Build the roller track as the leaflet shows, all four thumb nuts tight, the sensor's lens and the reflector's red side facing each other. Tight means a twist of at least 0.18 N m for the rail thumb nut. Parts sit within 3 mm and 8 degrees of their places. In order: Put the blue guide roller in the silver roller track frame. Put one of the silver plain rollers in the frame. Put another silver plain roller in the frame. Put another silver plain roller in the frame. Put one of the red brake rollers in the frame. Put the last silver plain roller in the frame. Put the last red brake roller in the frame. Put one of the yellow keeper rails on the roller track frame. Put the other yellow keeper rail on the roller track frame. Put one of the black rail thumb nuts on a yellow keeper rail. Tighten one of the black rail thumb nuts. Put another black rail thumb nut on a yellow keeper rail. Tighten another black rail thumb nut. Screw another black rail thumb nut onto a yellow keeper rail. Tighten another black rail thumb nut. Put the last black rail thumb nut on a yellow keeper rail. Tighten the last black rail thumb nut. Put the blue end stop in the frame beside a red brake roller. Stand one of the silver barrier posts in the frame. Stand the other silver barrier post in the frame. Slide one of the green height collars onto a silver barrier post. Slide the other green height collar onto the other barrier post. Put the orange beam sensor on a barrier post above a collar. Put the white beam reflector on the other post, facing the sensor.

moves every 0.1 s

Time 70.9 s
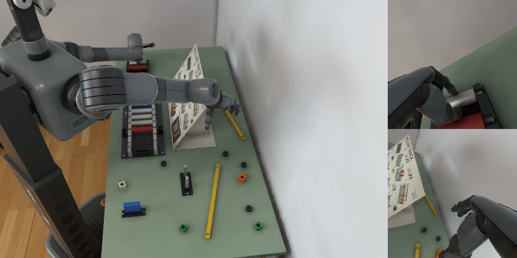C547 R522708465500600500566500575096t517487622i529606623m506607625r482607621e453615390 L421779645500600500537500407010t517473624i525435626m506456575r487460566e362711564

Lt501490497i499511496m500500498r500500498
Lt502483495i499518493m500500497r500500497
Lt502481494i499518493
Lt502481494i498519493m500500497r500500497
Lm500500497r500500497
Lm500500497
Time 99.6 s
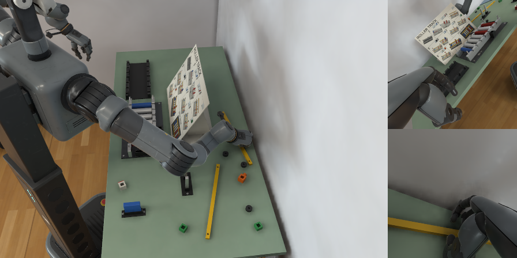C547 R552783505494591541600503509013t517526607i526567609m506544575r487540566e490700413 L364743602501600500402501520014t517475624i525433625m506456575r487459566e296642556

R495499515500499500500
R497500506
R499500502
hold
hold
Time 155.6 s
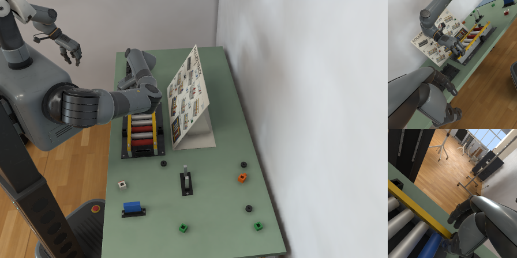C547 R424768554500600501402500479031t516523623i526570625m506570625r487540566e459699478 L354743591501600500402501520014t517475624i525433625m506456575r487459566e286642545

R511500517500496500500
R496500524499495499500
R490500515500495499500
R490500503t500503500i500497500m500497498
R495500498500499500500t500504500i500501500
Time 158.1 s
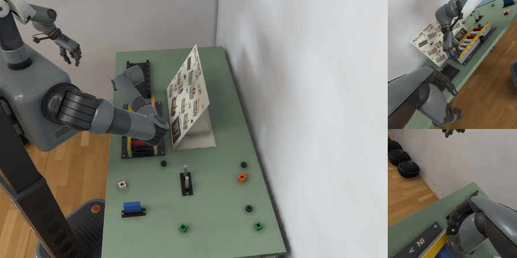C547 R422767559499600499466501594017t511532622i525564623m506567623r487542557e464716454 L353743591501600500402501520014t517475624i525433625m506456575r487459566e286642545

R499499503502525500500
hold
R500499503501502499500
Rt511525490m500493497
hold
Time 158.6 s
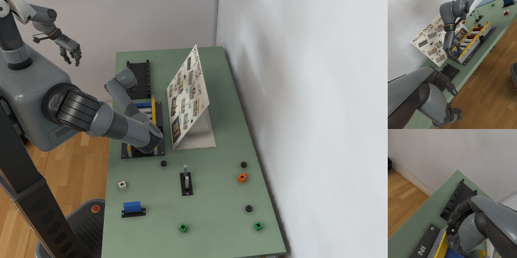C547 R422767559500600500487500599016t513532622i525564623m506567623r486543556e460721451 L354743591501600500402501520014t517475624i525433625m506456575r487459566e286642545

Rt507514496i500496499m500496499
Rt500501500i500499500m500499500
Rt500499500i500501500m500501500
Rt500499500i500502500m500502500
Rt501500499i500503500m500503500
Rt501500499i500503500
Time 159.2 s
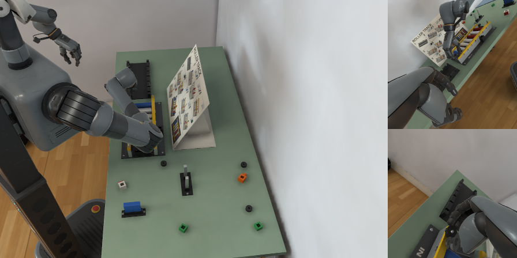C547 R422767559500600501488499599023t512528623i525566623m506568623r486543556e459721452 L354743591501600500402501520014t517475624i525433625m506456575r487459566e286642545

Ri500501500m500500499
Ri500498500m500498500
R500500500500489500500t501501500
R501501499499467500500t501502500
R502500499499452500500
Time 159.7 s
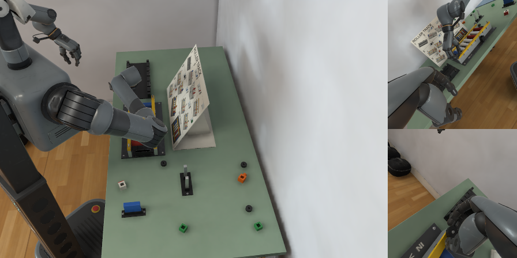C547 R422767559500600500457500591022t513527622i525565623m506567623r486543556e464716454 L353743591501600500402501520014t517475624i525433625m506456575r487459566e286642545

R503500500500448501500t501502500e520463527
R503500501500449501500
R501499500500448501500t500501500
R500498500500447501500
R500498500499446501500t499501500
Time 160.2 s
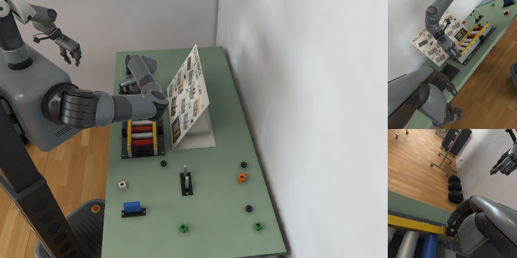C547 R423768559500600501401500516022t513528623i525566623m506567623r486543556e465701471 L353743591501600500402501520014t517475624i525433625m506456575r487459566e286642545

R500499500499446500500t502499501i500502501m500502502r500499502
R500498500500460501500t503498501i500503501m500498501r500498511
R499498499499482501500i500503501m500497501
R500499499t502499500m500495500r500499508
R501500499500499499500m500495500
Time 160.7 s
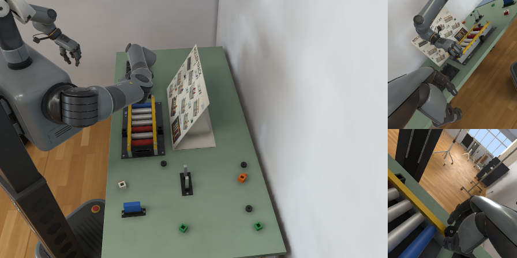C547 R422768559499600500404499470024t516526624i526569625m506564625r487540567e450695486 L353743591501600500402501520014t517475624i525433625m506456575r487459566e286642545

Rt502512497i500495499m500497498r500500499
R500500500500500500500t502521494i499490497m500493496r500500497
Rt502524493i499489497m500491496
Rt502518495i500494499m500491497r500500497
R499499499500514500500t502519494i499493498m500490496r500500497
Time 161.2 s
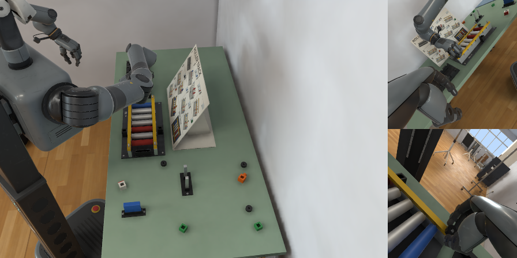C547 R423768559500600500404500472017t517530623i525564624m506564624r487540563e450695486 L354743591501600500402501520014t517475624i525433625m506456575r487459566e286642545

R499500499500535499500t502522492i499491497m500488495
R498500499500549500500t503523491r500500497
R498500500501554500500t506523492r500500497
R498501501501555500500t509524492m500486494e523524454
R498500501501554501500r500501497
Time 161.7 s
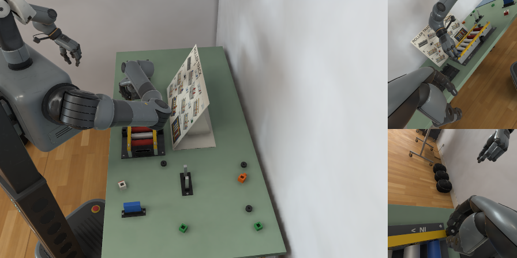C547 R422767559501600500420501560016t510531622i525562623m506565624r487540559e467705465 L354743591501600500402501520014t517475624i525433625m506456575r487459566e286642545

R498500502501553501500t511524491i499494498e497530465
R498501501500553501500
R496500500500552500500t514524492i499492498m500490496r500501499
R495499499501536500500t514523492i499490497m500493497
R495499500501515500500
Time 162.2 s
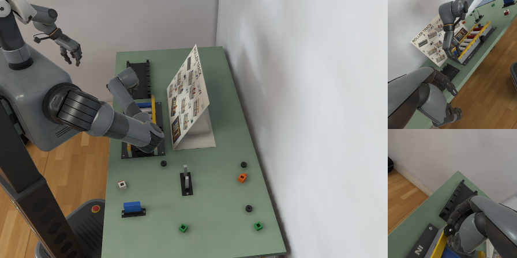C547 R423767559499600501487499599014t510532622i525565624m506561623r487542557e460720452 L354743591501600500402501520014t517475624i525433625m506456575r487459566e286642545

R495500500t515522493r500501499
hold
Rt511517495i499492498m500495498
Rt505507498i500497499m500498499
Rt499500500i500500499m500501500r500499501
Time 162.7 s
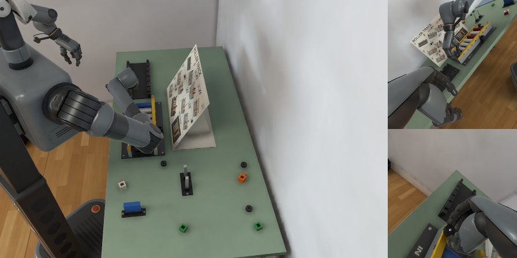C547 R423767559499600501488499599015t510531622i525565624m506561623r486543556e460721451 L354743591501600500402501520014t517475624i525433625m506456575r487459566e286642545

Rt500499500i500501500m500502500
Rt501498500i500502500m500502500
Rt502498500i500503501m500503500
Rt502498499i500504500m500504500
Rt502499499i500502500
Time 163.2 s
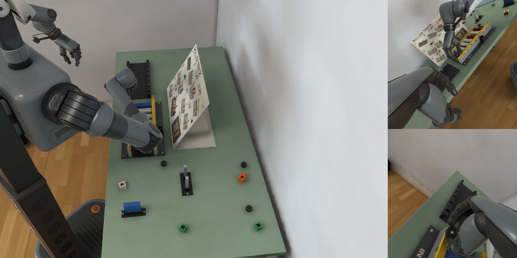C547 R422767559499600501488499599024t509526622i526569624m506566623r487542557e459721451 L353743591501600500402501520014t517475624i525433625m506456575r487459566e285642545

Ri500499500m500503500 L501500500
R501501500i500497500m500501500
R502501500500498500500t501500500
R502501499499479500500t500500501m500499500
R502501498499458499500
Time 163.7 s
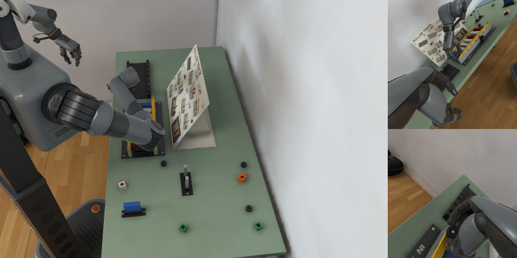C547 R422767559500600500467500594024t511526622i525566624m506567623r487542557e462719453 L354743591501600500402501520014t517475624i525433625m506456575r487459566e286642545

R503499499500449500500t501498501i500501500m500500501r500500502e526463523
R503500500500448501500t503498501i500502501m500501501r500499504
R501499501500448501500m500502501r500499504
R500499500499448501500i500501500r500499503 L498500500
R499499500499447501500
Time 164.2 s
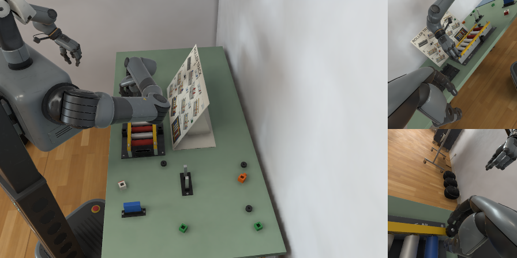C547 R423768559500600500403500526028t513524623i525568624m506568624r487541561e466702469 L354743591501600500402501520014t517475624i525433625m506456575r487459566e286642545

R499498501500446501500t501500500i500501500m500501500r500500502
R499498500500451501500t503504500i500498500m500497500r500499505
R499498499499471500500t503505500m500496500
R500499499499490500500i500496500
Rt501499500i500497500m500496500 L501499499
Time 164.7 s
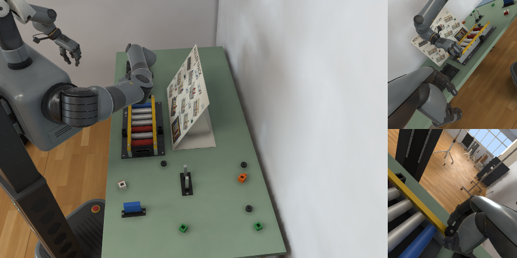C547 R423768559499600500405499470022t516527623i525566624m506565624r487540566e450695486 L353743591501600500402501520014t517475624i525433625m506456575r487459566e286642545

Ri500497500m500496500
Rt501500500i500499500m500499500
Rt501509499i500498500m500497499r500501499
Rt502517496i500494498m500494497r500500497
Rt502519495i499493498m500492497
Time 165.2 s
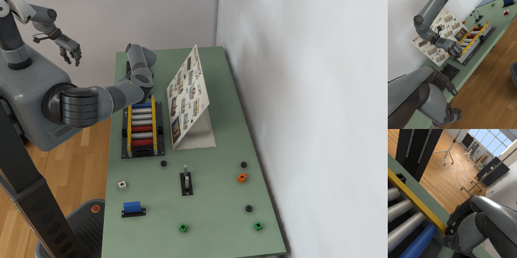C547 R423768559499600500404499471018t517529623i525564624m506564624r487540565e450695486 L353743591501600500402501520014t517475624i525433625m506456575r487459566e286642545

Ri499493498r500500497
R499499500500505500500t502517495i499491498m500490497r500500497
R499500500500524499500m500490496r500500497
R499500500500543499500t502518494i499491497r500500497
R499500499501551500500t503520494r500500497e541518454
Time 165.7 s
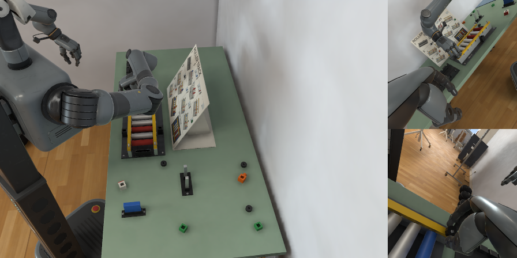C547 R422768559501600499401501513017t512529623i525561624m506564625r487540560e460700477 L354743591501600500402501520014t517475624i525433625m506456575r487459566e286642545

R500500500501552500500t506521493m500489495
R500501502501551500500t509522493m500486495r500501498
R500501504501550500500m500485494
R500501502501550501500m500484493r500501499e498527470
R501501503501551500500i500497499r500501499
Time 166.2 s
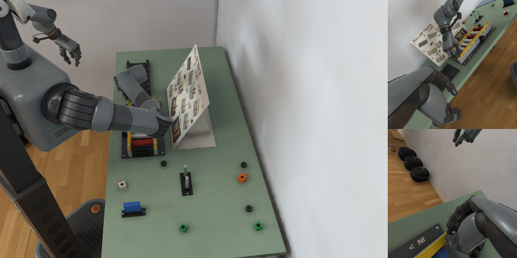C547 R421767558499600500451500587013t517531623i524557622m506565625r487541558e469709457 L353743591501600500402501520014t517475624i525433625m506456575r487459566e286642545

R502500504501550499500m500485494r500501499
R504500504501533499500t504519494r500501499
R506500502t501517494m500484493r500501499
R507500501500503499500 L502500500
Rt500516495i500500501m500485494 L503500500
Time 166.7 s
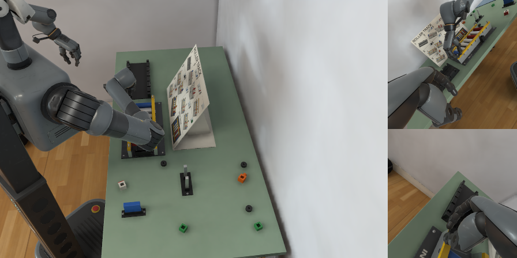C547 R420767559498600501487499599011t519533623i524556622m506565625r486543556e461719452 L353743591501600500402501520014t517475624i525433625m506456575r487459566e286642545

Rt500512496m500489496
Rt500504499i500500501m500496499
Rt501500500i500500499m500500499
Rt500499500i500501499m500501500
R506501501t500499499i500502499m500502499
Rt499498500i500503500m500502500
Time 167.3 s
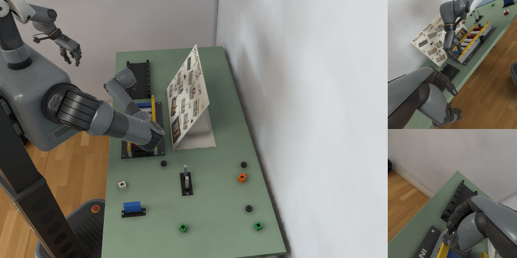C547 R421767559498600501488499599015t520531623i524557622m506567625r486543556e461719452 L354743591501600500402501520014t517475624i525433625m506456575r487459566e286642545

R504501501t499494500i501508501m500505500r500499502 L500500500
Rt498492501i501512502r500499505
Rt498492500i501514502m500502499r500500506 L500500500
Rt498496500i501508501m500500499r500499505
R500498500t499499500i500503501m500499500r500499505
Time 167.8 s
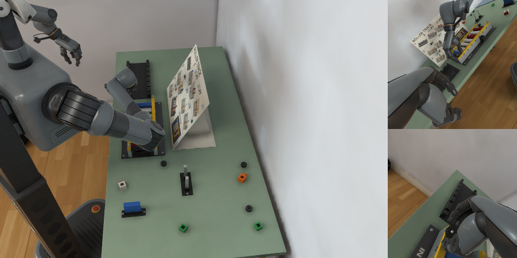C547 R422767559499600501488499599033t518522623i526572624m506571624r487542562e461719452 L354743591501600500402501520014t517475624i525433625m506456575r487459566e286642545

R500490500r500499504
R502480497500501500500t500499500i500501500m500502500r500499503
R509475483500508500500i500501500m500502500
R517476467500516500500t500498500
R524483455499523500500r500500501
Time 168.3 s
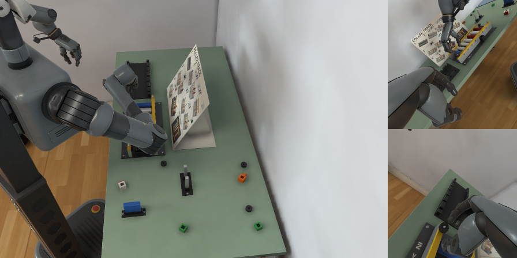C547 R426757553499600501500499600035t517521623i526573625m506573625r487540566e464720446 L353744591501600499402501520014t517475624i525433625m506456575r487459566e286642545

R528490448499526500500
R529495446499528499500
R530498446499528499500
R530500446499528500500
R529500446499529500500e493501453
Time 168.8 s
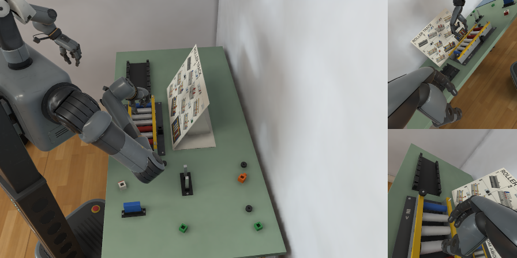C547 R440754527499600501544499590036t517520623i526573625m506573625r487540567e462724419 L354743591501600500402501520014t517475624i525433625m506456575r487459566e286642545

R529501445499529499500
R530501445499528499500
R529504445499528500500
R529507446499528500500e486491457
R529511447499528499500e485488459
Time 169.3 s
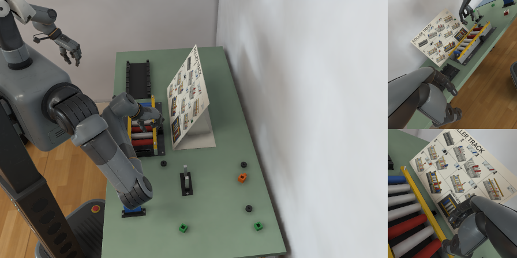C547 R455755497499600501583500555036t517520623i526573625m506573625r487540567e456721394 L354743591501600500402501520014t517475624i525433625m506456575r487459566e286642545

R528516448499527499500e482487462
R526523452499526500500e481488467
R522529458499522500500
R514533474499513499500
R506534489499505499500
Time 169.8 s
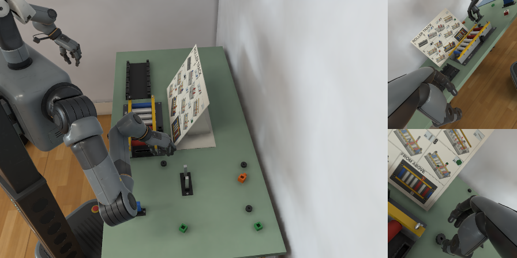C547 R469768472500600501599500513036t517520623i526573625m506573625r487540567e447716378 L354743591501600500402501520014t517475624i525433625m506456575r487459566e286642545

R501527498
R500517499
R500508500
hold
hold
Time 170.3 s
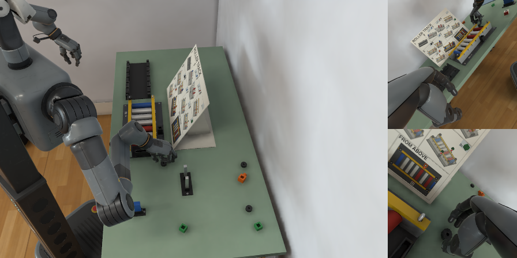C547 R470776472500600500599500512036t517520623i526573625m506573625r487540567e445717379 L353743591501600500402501520014t517475624i525433625m506456575r487459566e286642545

hold
R500505500
R500511499e502500501
R501511499
R501509500
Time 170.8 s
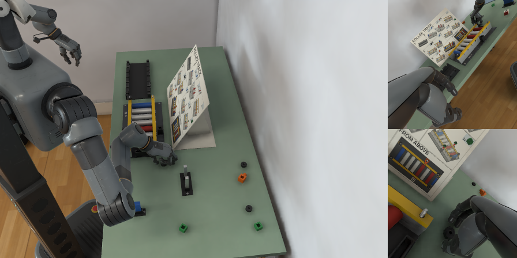C547 R470780472500600500599500512036t517520623i526573625m506573625r487540567e446717379 L353743591501600500402501520014t517475624i525433625m506456575r487459566e286642545

hold
hold
hold
Rt500505500i499495500m500494500
Rt500511500i499489500m500489500
Rt500511500i499489500m500489500
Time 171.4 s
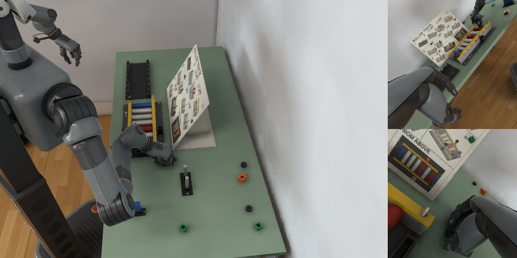C547 R470781472500600500599500512027t517524623i525569625m506568625r487540567e445718379 L354743591501600500402501520014t517475624i525433625m506456575r487459566e286642545

Rt500504499i500498499m500498499r500500499
Rt501509498i500497499m500496498r500500497
Rt501517495i500494498m500493496
Rt501517495i499492498m500491497r500500497
Rt501517495i499491497m500490496r500500497
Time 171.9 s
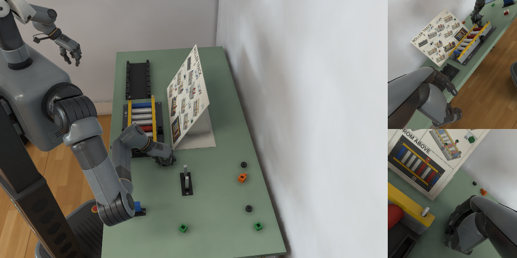C547 R470781472500600500599500512017t517531623i525564624m506565624r487540563e445718379 L354743591501600500402501520014t517475624i525433625m506456575r487459566e286642545

Rm500489496r500500497
Rr500500497
Rr500500497
R500495500
R500486500r500501497
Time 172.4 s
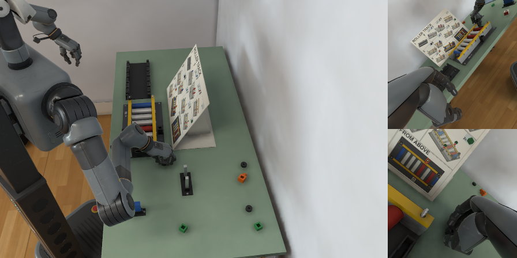C547 R470779472500600500599500512017t517530623i525563624m506564624r487540559e445718379 L354743591501600500402501520014t517475624i525433625m506456575r487459566e286642545

R500471501
R499455505e507497501
R496451517500494500500e514500510
R493458533500483500500t502517495r500501499e521504521
R490468546499475500500e526506530
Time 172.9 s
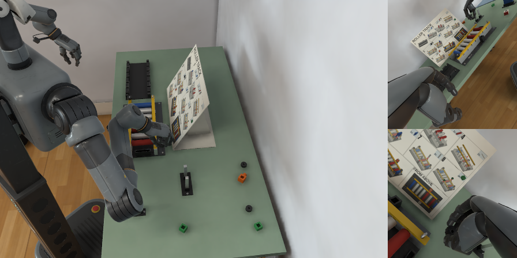C547 R467757482501600501596499528017t517530623i525563624m506564624r487542557e451717383 L353743591501600500402501520014t517475624i525433625m506456575r487459566e286642545

R489476553500473500500e527507538
R488483556500472501500e525506541
R487490558500471501500e523504543
R487495559501470500500e521501543
R487498559501470501500e518499543
